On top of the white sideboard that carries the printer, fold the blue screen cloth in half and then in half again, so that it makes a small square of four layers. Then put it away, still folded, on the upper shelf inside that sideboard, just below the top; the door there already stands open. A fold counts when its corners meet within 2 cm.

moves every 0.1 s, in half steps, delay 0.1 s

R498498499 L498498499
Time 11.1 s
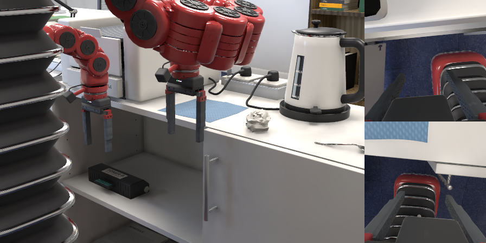C517 R501598540500600500574500432080e526528498 L439624593500600500574500432080e398549566

R498494499 L498494499
R498486499e500486500 L498484499e502488501
R500472497e500472500 L500470500e502472501
R501456498e500456500 L500456500e502456501
R501440498e500446500 L500442497e502446501
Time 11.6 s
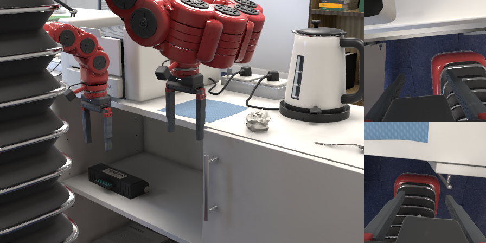C517 R501595540500600499574500432080e526524498 L439621593500600500574500432080e399546566

R498428499e506428505 L500428497e500438500
R498430499e505430504 L498430499e500438500
R498432499e505430504 L498432499e499438502
R500438497e502438501 L500438500e500442503
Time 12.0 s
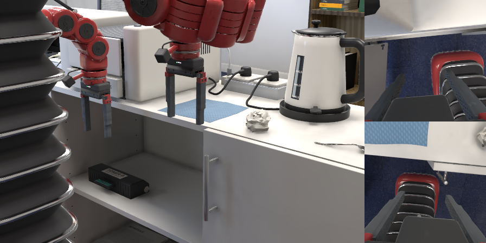C517 R501584540500600500574500432080e527513498 L439611593500600500574500432080e398536566

R500440497e502440501 L500440500e502442501
R500442497e500442500 L500442500e502442501
R500440497e500442500 L500440497e500440500
R500442497e498446499 L500440497e500442500
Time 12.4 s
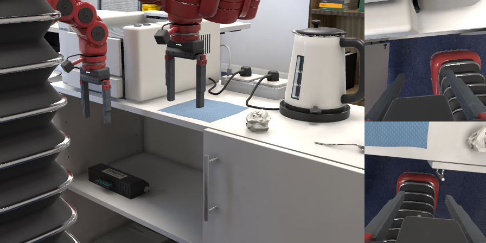C517 R501575540500600500574500432080e527504498 L439601593500600500574500432080e398526566

R500442497e500444500 L500440497e500442500
R500442497e500442500 L498442499e500444500
R498442499e500442500 L498442499e500442500
R498444499e496452499 L498444499e502444501
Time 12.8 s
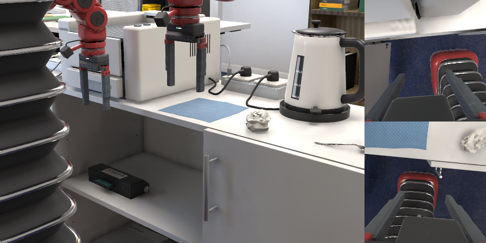C517 R501566540500600499574500432080e527495498 L439592593500600500574500432080e398517566

R498452499e494454498 L498452499e502446501
R500466497e497466498 L498466499e502460501
hold
hold
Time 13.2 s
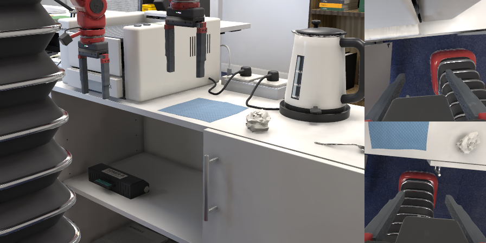C517 R501559539500600499574500432080e526489498 L439585593500600500574500432080e398510566

hold
L501496498
hold
hold
R519512527509496494492e496514502 L543498480510502490492
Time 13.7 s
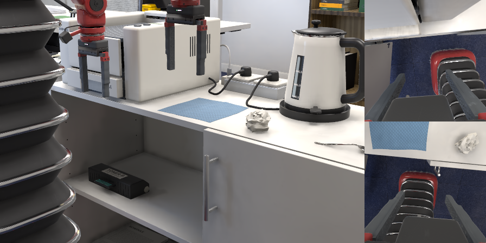C517 R501558539500600499574500432080e526489498 L439585593500600500574500432080e399510566

R541526556517492488484e489530502 L586498462520504480484
R559538577523488483500e485542504 L623498447527504471500
R566540585526486482487e483548502 L636498440530506467491
R570542586527486481500e484550501 L641496439531506466500
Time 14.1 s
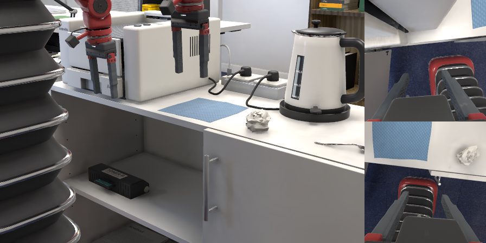C517 R507563548505600508576501436057e524494499 L452585588509599510573500431058e402513560

R568542586527486481493e483552502 L641496439531506466493
R569542585527488481500e482554504 L639496439530506467500
R566540585527486481491e485548506 L636494440530506467491
R568540582527486481500e492538507 L631494439530506467500
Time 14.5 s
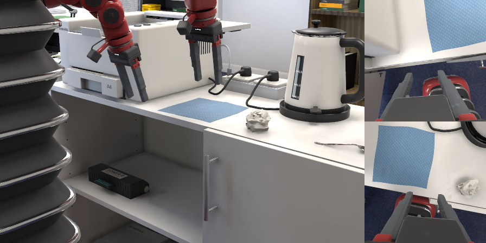C517 R518570562513597522581502441042e522502500 L475585580526593526570500429042e409518554

R566540582528486479492e497530510 L634492439532506464492
R566538585531486479500 L635490437532506464500
R568538586531486479492 L635492434532506464492
R566538588531486479500 L638490431532508464500
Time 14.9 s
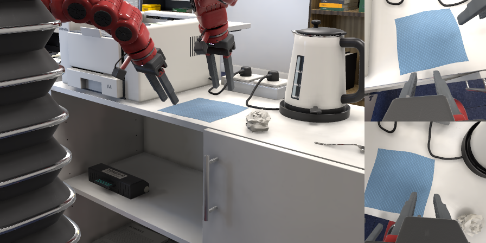C517 R528577576520591536585502448025e521507503 L496584571543581541569500427025e419526547

R563536583528486479500 L630490431530508467500
R545524557522490484500 L595490444521508476500
R524512531
hold
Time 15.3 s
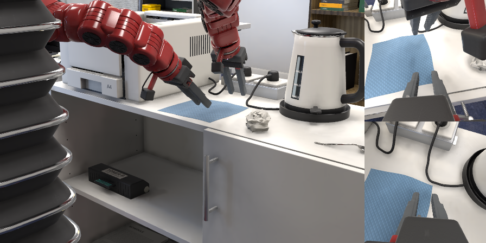C517 R538583588525583549589501454023e520512506 L516583562556566550566500425024e429530537

hold
L500498497
hold
hold
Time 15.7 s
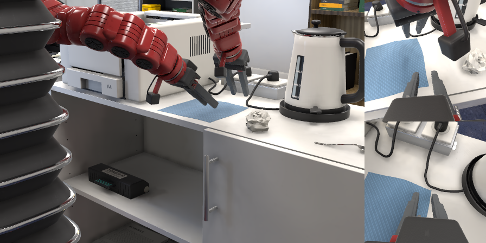C517 R538583589526582551589500455023e520513506 L517583561558564550566500425024e429531537

R498496499
R497494498 L500496497
hold
hold
hold
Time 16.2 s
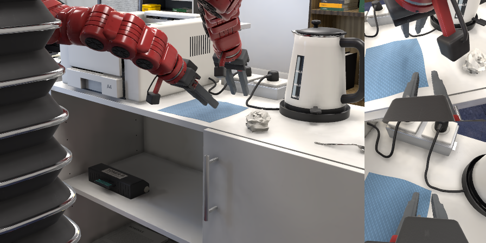C517 R538583589526582551589500454023e520512506 L517583561558564550566500424024e429531537

R504516505 L501516506
R508534509500502500500 L503532512500502500500
R507544510 L505542514
R507542508 L503542512
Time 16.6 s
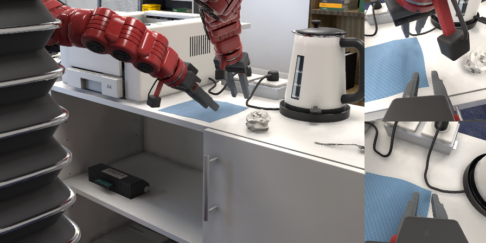C517 R539587590526582551589501454023e518515508 L518587562558564550565500424024e430532537

R502534504 L501534506500502500500
R503528500 L500526500
R498520499 L498518499
hold
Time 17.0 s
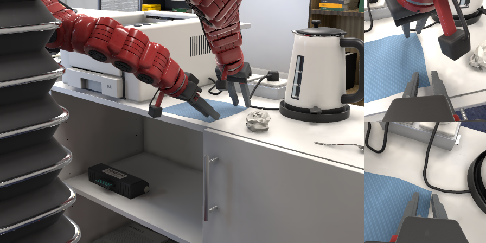C517 R540593591526582551589501454023e516517510 L518592563559564550564500424024e431533537

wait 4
L497500500
hold
hold
R500500497 L497500500
R498502499 L497502500
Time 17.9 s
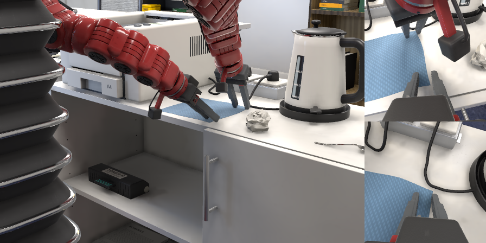C517 R539593591526582551589500454023e516518510 L518593563559564549564500423024e431533537

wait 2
R498502499500502500490 L497502500500500500492
R496502499500502500490 L495502504500500500485
R493502502500500500490 L494502505
R489502504499500502491 L492502507499500502482
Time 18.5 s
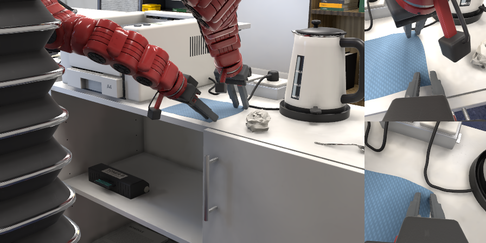C517 R539593591527581551588500453014e515518510 L517593564559564550564500423008e430533537

R488502506499500502493 L491502508
R488502506 L490502510
R489502504500500500500
hold
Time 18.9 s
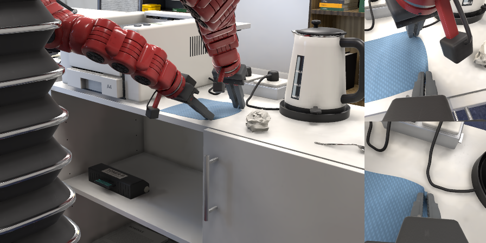C517 R538593592527582551588500453007e514518511 L516593565559564549564500423002e429533538

hold
L499502502
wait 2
R496500502
L499500502
R496498502 L500498500
hold
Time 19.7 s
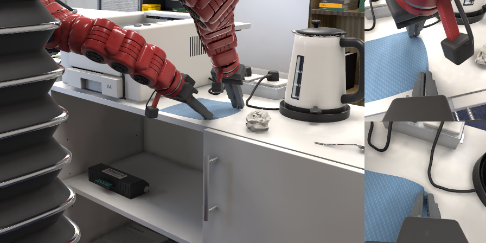C517 R537593592527582551588500453007e514518511 L516593566559564549564500423002e429533539

R496496502 L500496500
R496494502
R496490502 L498490499
R497484500 L498484499
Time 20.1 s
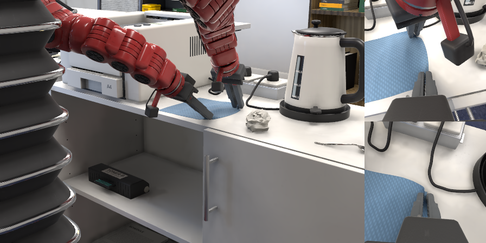C517 R537593592527582551588500453007e514518511 L516592566558565549564500423002e429533539

R497472500 L498472499
R498462499e518476496 L498464499
R498468499e515478496 L500470497
L501480498
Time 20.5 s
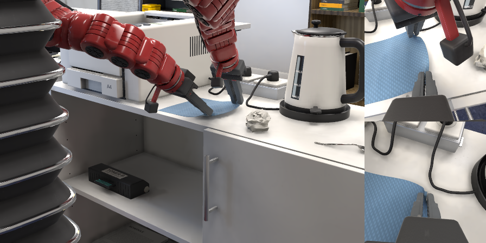C517 R537588592527582551588500453007e517515510 L516588566558565549564500423002e428531540

R498492499
hold
hold
hold
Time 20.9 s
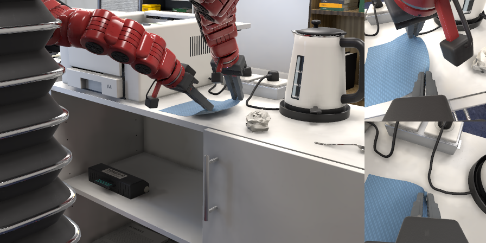C517 R537587592527582551588500453007e517515510 L516587566558564549564500423002e428531540

R505458496 L502458494
R508418493 L507418490
R510386490 L511386488e511466516
R514376485e533446477 L515376486e519464514
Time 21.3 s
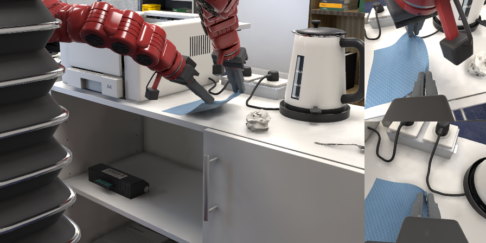C517 R538578591527582551588500453007e520509508 L517577565558565548564500423002e428528541

R514374485e524458478 L515372486e529462512
R516372485e523458483 L516372485e536462505
R516372485e521460488 L518372486e543460503
R519378484e521464496 L518378486
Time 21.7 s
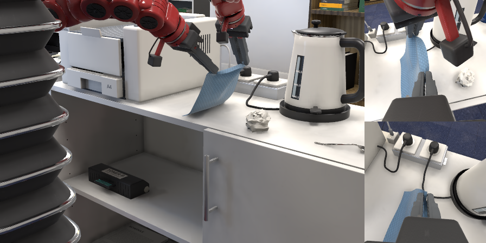C517 R540558589527582551588500453007e525502504 L519557563559565549564500423002e433522543

R516410489 L511410488
R509446494 L505448494
hold
hold
